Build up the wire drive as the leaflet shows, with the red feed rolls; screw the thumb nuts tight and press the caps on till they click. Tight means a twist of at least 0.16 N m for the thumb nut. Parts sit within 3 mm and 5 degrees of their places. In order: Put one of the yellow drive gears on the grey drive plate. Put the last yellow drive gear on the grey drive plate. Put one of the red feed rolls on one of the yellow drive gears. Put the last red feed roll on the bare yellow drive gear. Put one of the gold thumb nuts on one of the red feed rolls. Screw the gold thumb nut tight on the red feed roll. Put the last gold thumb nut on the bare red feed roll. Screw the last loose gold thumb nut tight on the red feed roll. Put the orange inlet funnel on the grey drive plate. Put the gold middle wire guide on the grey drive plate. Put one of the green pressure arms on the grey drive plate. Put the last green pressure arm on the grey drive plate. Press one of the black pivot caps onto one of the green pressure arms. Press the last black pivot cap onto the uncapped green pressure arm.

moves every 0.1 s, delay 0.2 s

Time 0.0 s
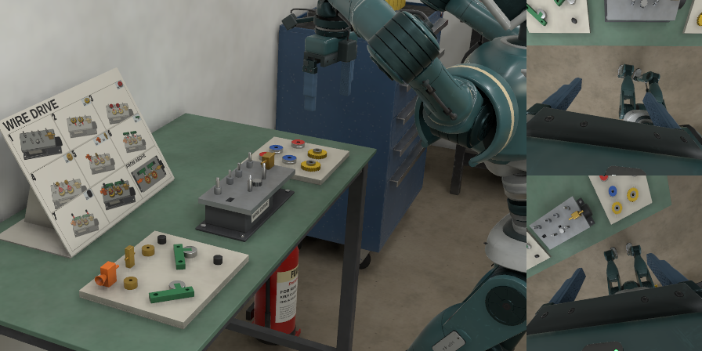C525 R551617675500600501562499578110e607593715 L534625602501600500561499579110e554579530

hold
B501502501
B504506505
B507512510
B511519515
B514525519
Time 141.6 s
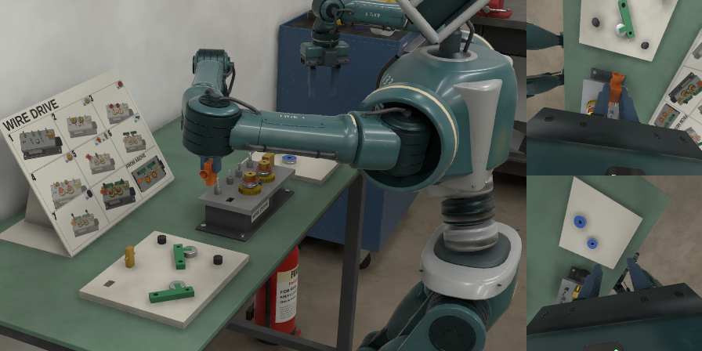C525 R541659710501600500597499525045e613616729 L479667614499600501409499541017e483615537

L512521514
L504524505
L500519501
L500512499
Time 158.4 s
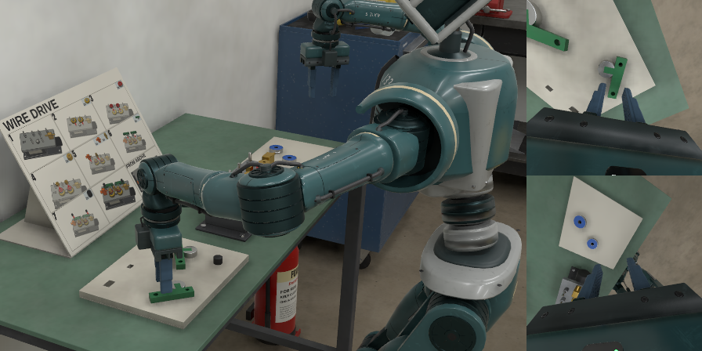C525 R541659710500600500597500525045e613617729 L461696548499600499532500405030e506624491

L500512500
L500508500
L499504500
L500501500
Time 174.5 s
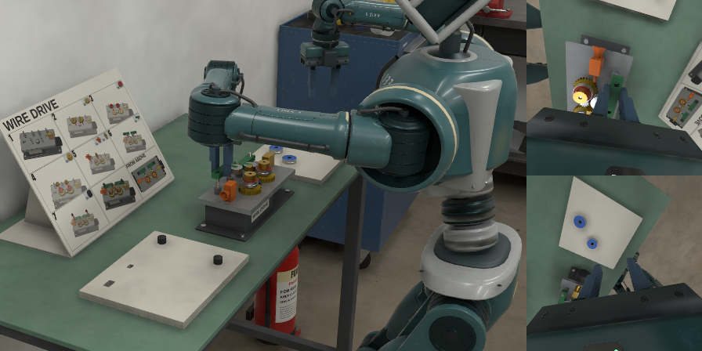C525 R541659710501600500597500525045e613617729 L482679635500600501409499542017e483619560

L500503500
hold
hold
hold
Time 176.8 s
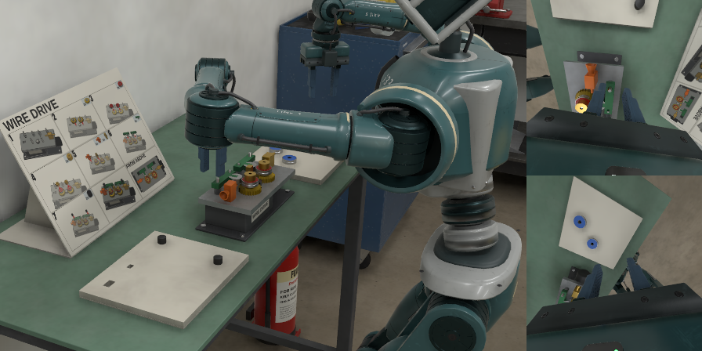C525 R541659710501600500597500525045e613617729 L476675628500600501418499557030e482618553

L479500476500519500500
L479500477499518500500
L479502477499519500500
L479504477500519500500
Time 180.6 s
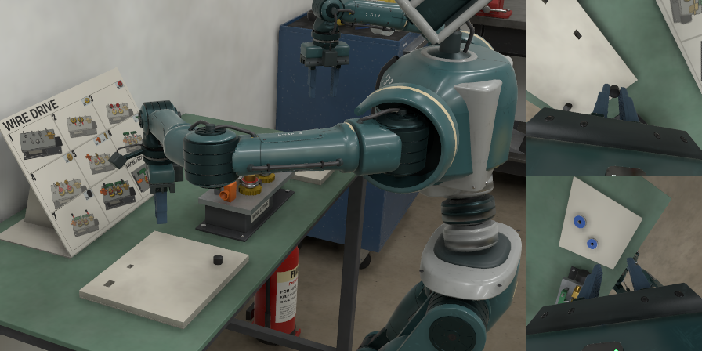C525 R541659710501600500597500525045e613617729 L453688601501600501479499598017e483626532

hold
L501493501
L502485503500499500500
L508475511500495500500
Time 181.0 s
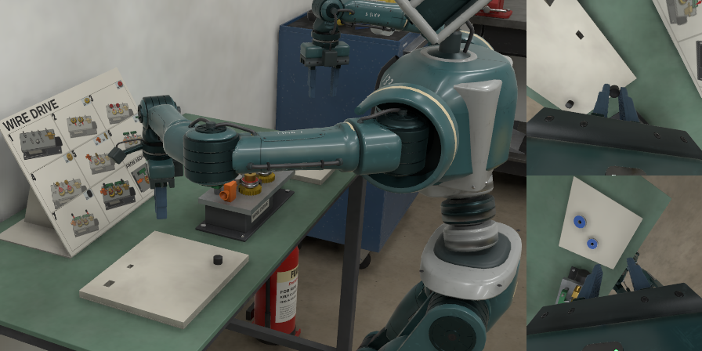C525 R541659710501600500597500525045e613617729 L453686601501600501479499598017e483625531

L515471522500491500500
L522477533500488500500
L527488539500485500500
L529496541500483500500
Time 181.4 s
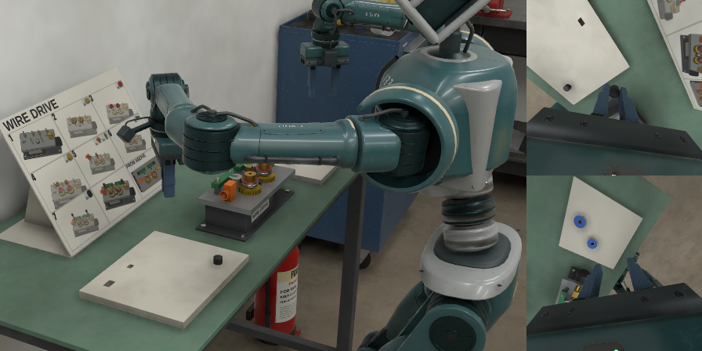C525 R541659710501600500597500525045e613617729 L458676608501600501469499595017e483621535

L530499542500483500500e501494536
L530500543500483500500
L530499543500483500500
L530500542501482500500
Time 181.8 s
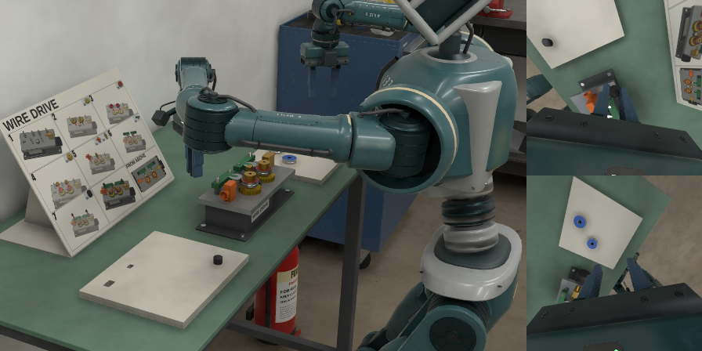C525 R541660710501600500597499525045e613617729 L470674626500600501447500585017e482618549

L529501542501482500500
L529500542501483500500
L529499542500483500500
L529500541500483500500
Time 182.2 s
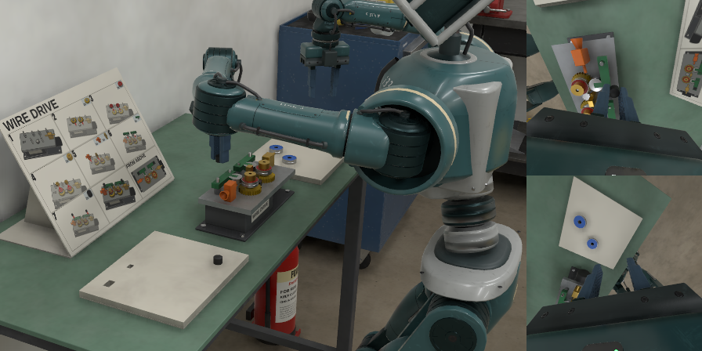C525 R541659710501600500597499525045e613617729 L482674645500600501426500567017e484617567

L528501539501484500500
L522503531501488501500
L515505522501491501500
L508507512
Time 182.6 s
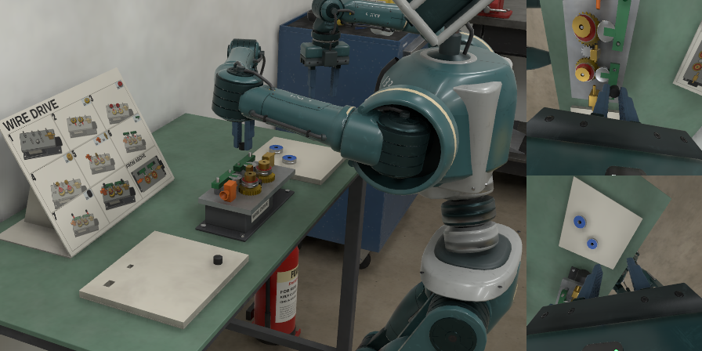C525 R541660710501600500597499525045e613617729 L494674663500600501412500547017e492618586

L503507505500498500500
L500505501
hold
L500501500
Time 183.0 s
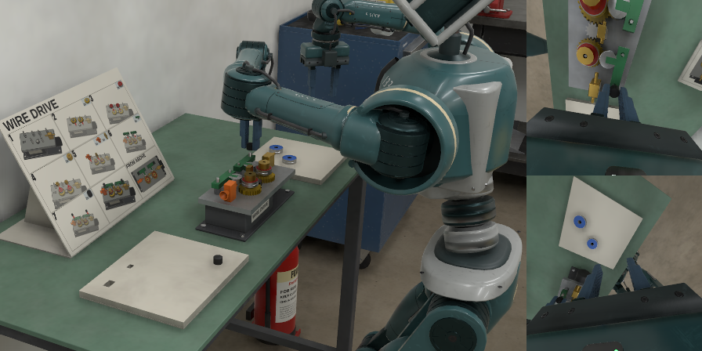C525 R541659710501600500597499525045e613617729 L497677667499600501409499541017e495619592

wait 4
L500502500
L500503501
L500505501
L500506500
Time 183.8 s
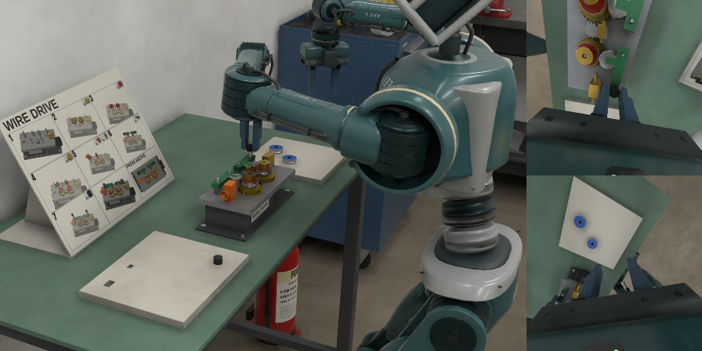C525 R541659710501600500597500525045e613617729 L497677667499600501409499541017e495620592

L500505499
hold
L499501500
hold
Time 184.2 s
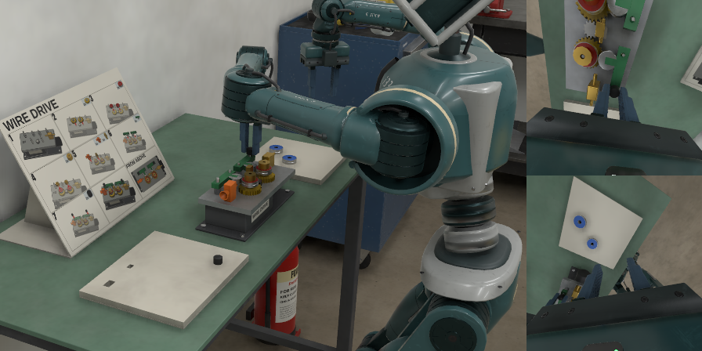C525 R541659710501600500597500525045e613617729 L497679667499600501409499542017e495621592

L500500500
hold
hold
L500502500
L500504500
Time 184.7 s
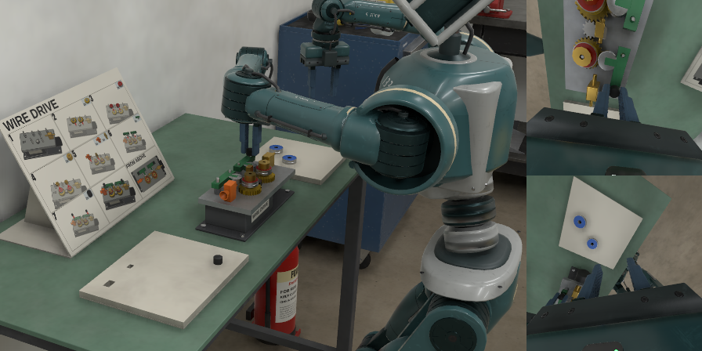C525 R541659710501600500597500525045e613617729 L497680667499600501409499541017e495621592

L501505500
L500505500
L500507500
L500508500
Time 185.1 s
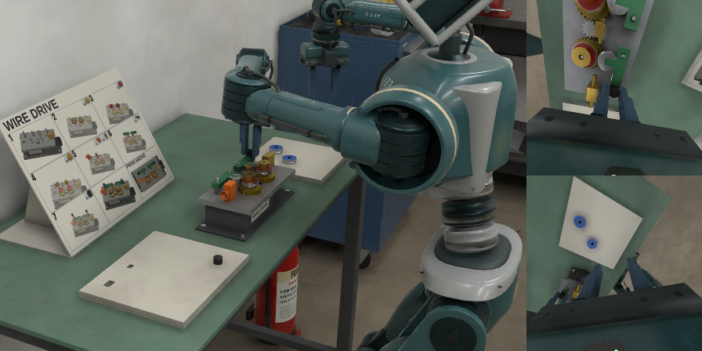C525 R541659710500600500597500525045e613617729 L497680667499600501409499541017e495621592

L500508500
hold
L500505500
L500503500
L500502500
L500501500
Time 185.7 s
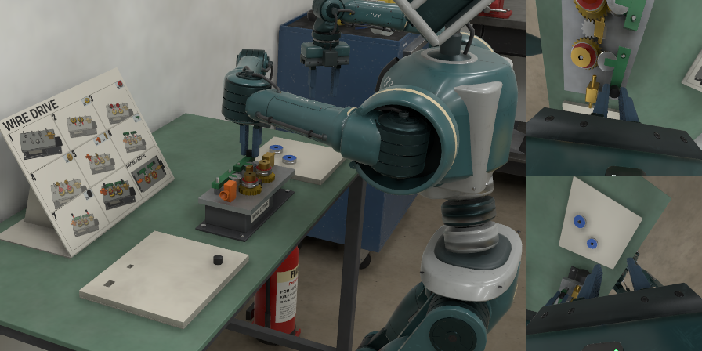C525 R541659710500600500597500525045e613617729 L497681667499600502409499541017e495622592

hold
L500500500
hold
hold
L500500500500500500509
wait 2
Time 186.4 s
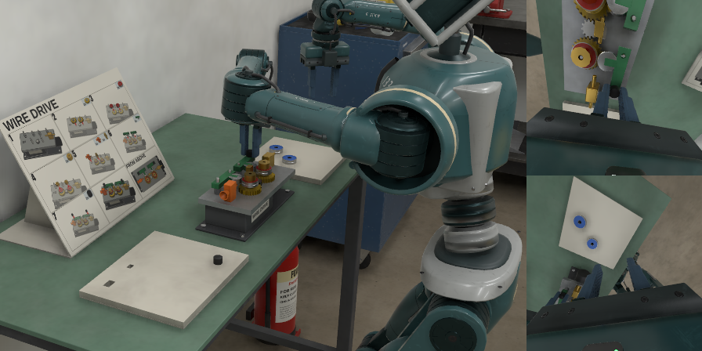C525 R541659710501600500597500525045e613617729 L497681667499600501409499542017e495622592

L500500500500500500509
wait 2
L500499500
L500498500
L500497500
L500496500
hold
L500498500500500500509
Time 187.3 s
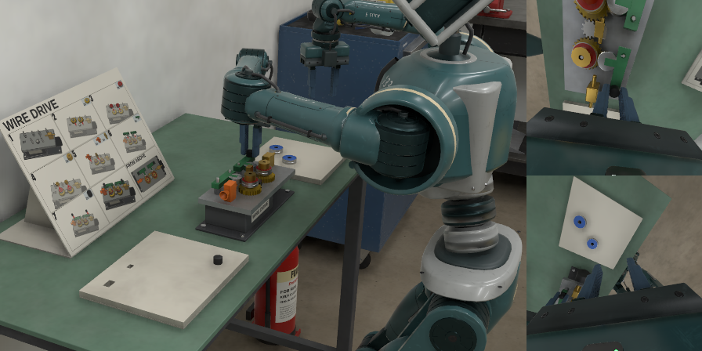C525 R541660710501600500597499525045e613617729 L497681667499600501409499542018e495621592

hold
hold
L500500500
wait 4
L500500500500500500514
L500500500500500500508
hold
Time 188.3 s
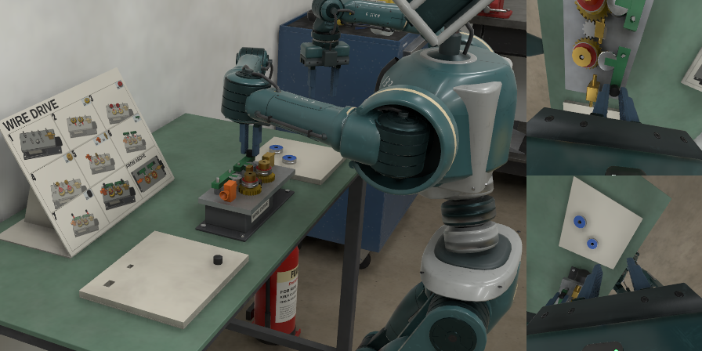C525 R541659710501600500597500525045e613617729 L497680667499600501409499542018e495621592

hold
L500496500
L501488500
L498483489500500500504
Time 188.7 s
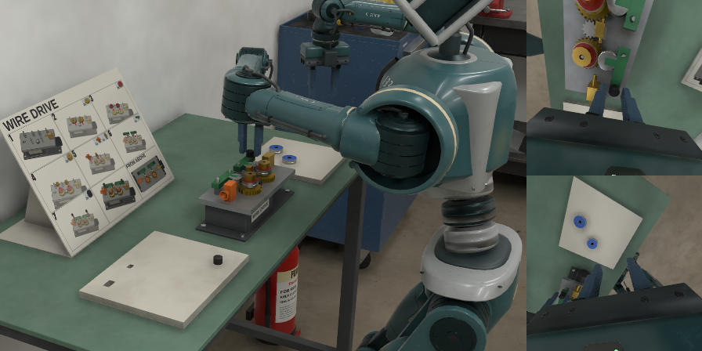C525 R541659710501600500597500525045e613617729 L497680667499600501409499542026e495621592

L494484470
L490489455
L489496448500499499500
L490501445
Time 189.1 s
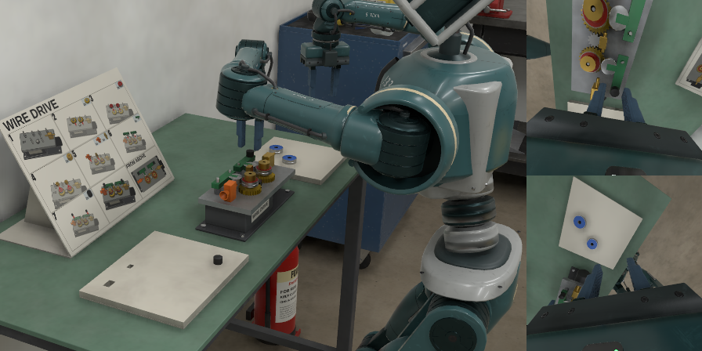C525 R541660710500600500597500525045e613617729 L496674662499600501409499542030e492617586

L490502444
L490502445
L489503445499499500500
L489503445
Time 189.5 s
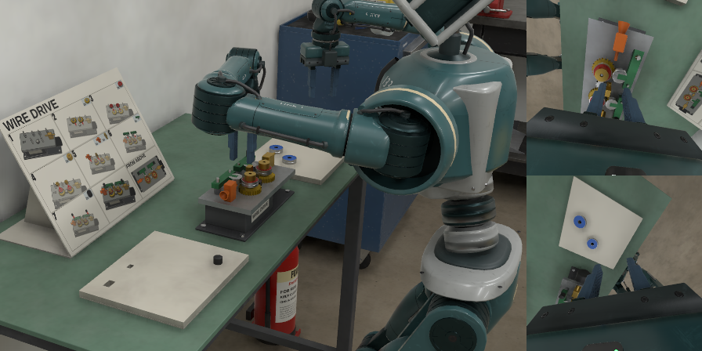C525 R541660710500600500597500525045e613617729 L492673638500600502409499541030e483616563

L489502446e501498446
L489501445
L489501446499499499500
L489506446
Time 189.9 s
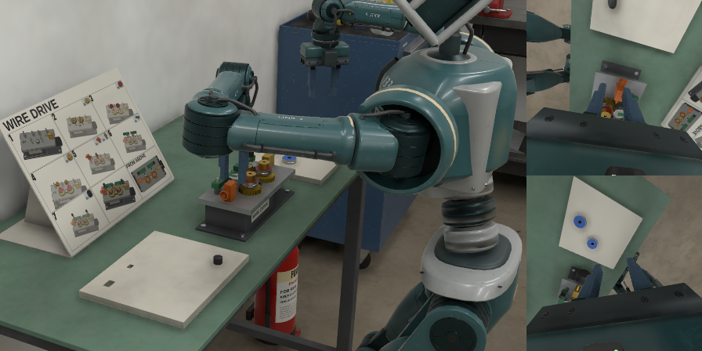C525 R541659710501600500597500525045e613617729 L488674614499600502408499540030e482617539

L490513448
L492523456
L494533469
L496535482e507509484
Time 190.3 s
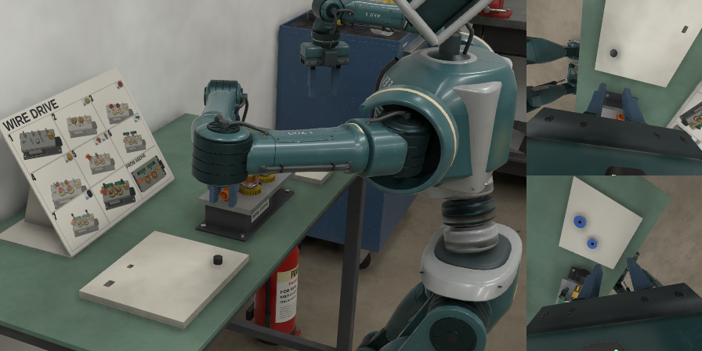C525 R541659710500600500597500525045e613617729 L484677591500600502408499539030e489619515

L499531492500499500500
L500523497
L500514499
L499505501
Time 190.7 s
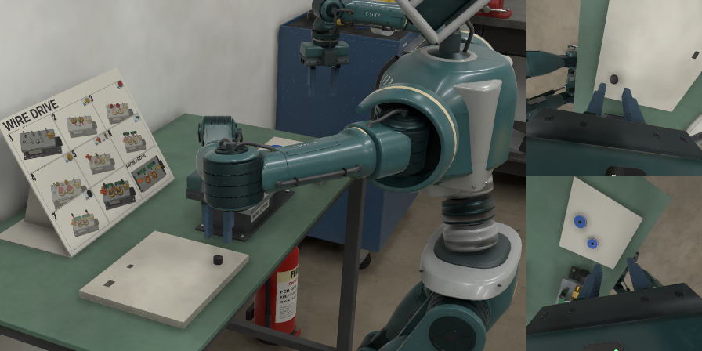C525 R541659710500600500597500525045e613616729 L483691582500600501408500539030e493624508

L499502501
hold
hold
hold
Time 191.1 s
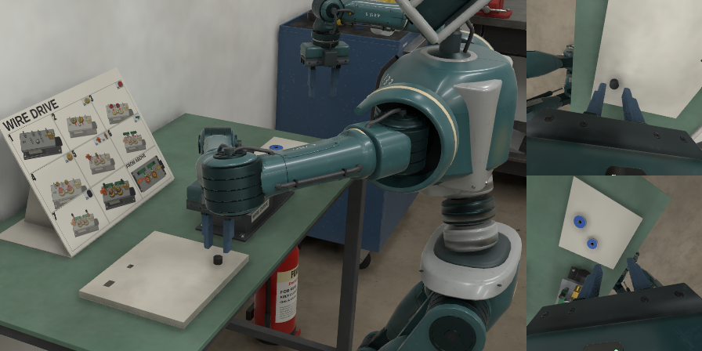C525 R541660710501600500597500525045e613617729 L483695581500600501408500538030e492626508

L500506500
L500512500
L500514500
L500513500
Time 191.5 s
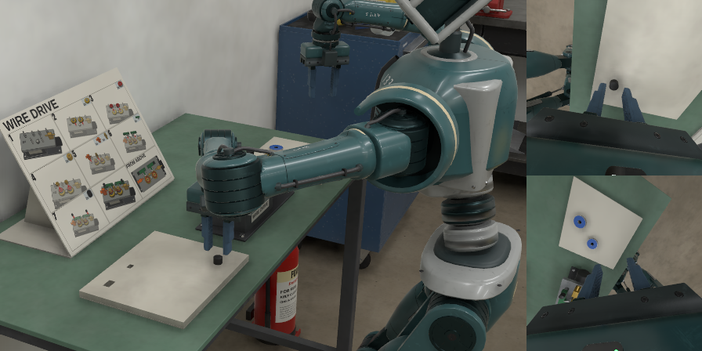C525 R541659710500600500597500525045e613617729 L483696581500600501408500538030e492626508

L500509500
L500505500
hold
hold
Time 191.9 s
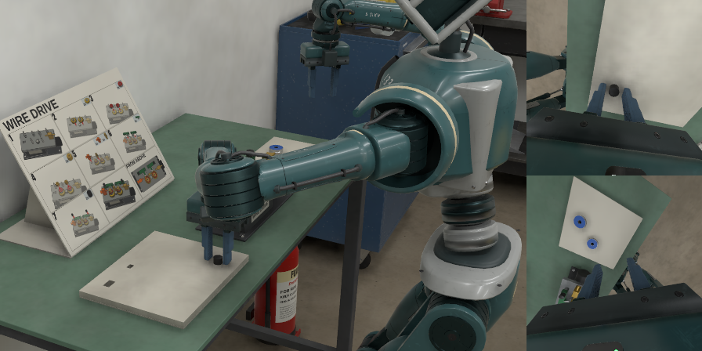C525 R541659710501600500597500525045e613617729 L483701581500600501408500538030e492628509

L500499500500500500470
hold
hold
hold
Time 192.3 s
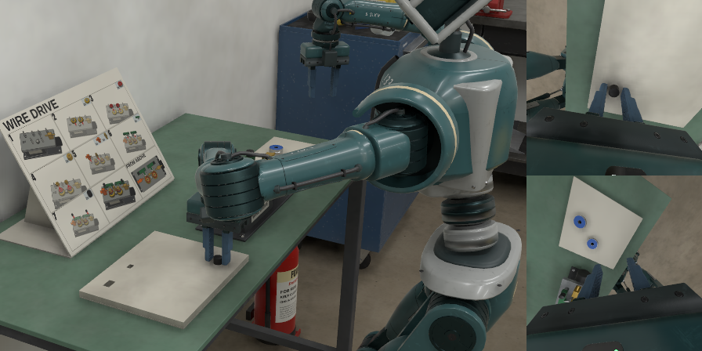C525 R541659710501600500597500525045e613617729 L483701581500600501408500538021e492628509

L500499500
L500494500
L500486500
L500476500
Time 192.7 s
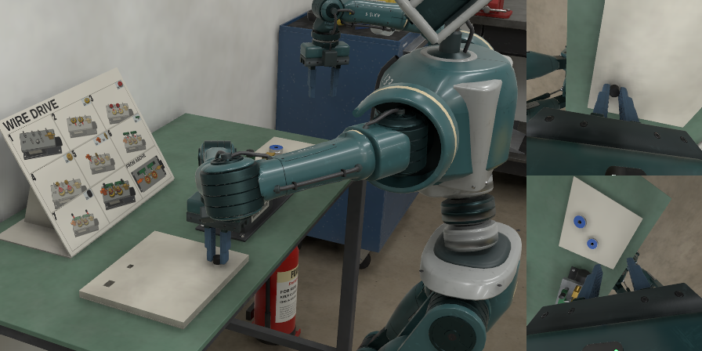C525 R541659710501600500597500525045e613617729 L483701581500600501408500538017e492628509

L501469500
L500473500
L500481500
L500490500
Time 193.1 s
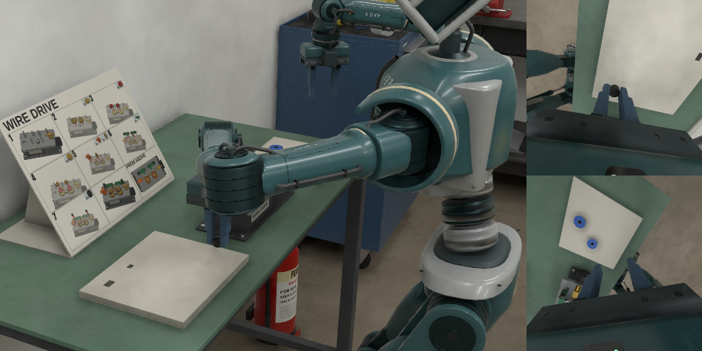C525 R541659710501600500597500525045e613617729 L483690581500600502408499538017e493625508

hold
hold
hold
L500493502
L500484505
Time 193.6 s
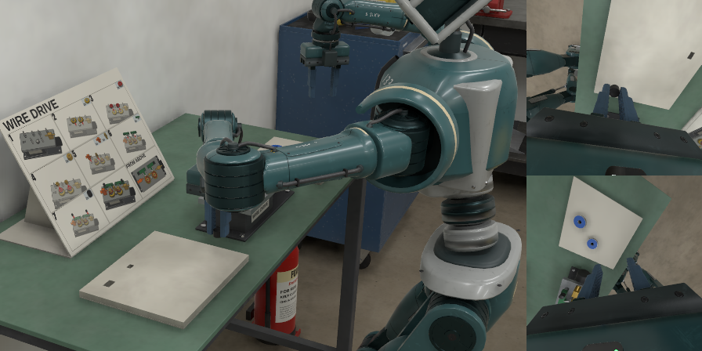C525 R541659710501600500597500525045e613617729 L483686581500600501408500538017e493623507

L500475516500501500500
L499471529e487484529
L499478542
L499489550500501500500
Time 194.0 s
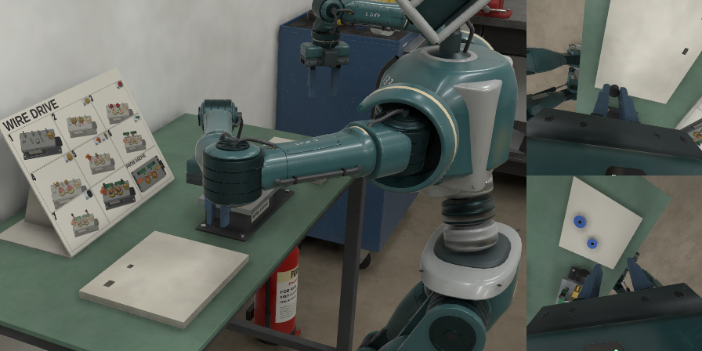C525 R541659710501600500597500525045e613617729 L483680584500600502408500539017e492621510

L499496553
L498499553501501501500
L498500553501501501500
L499500551
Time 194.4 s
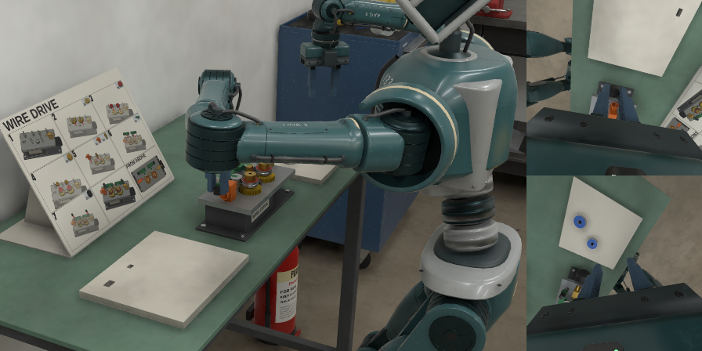C525 R541660710501600500597499525045e613616729 L481673605501600501408500540017e484617530

L499502542501501500500
L499504531
L499506517
L499507507500500501500
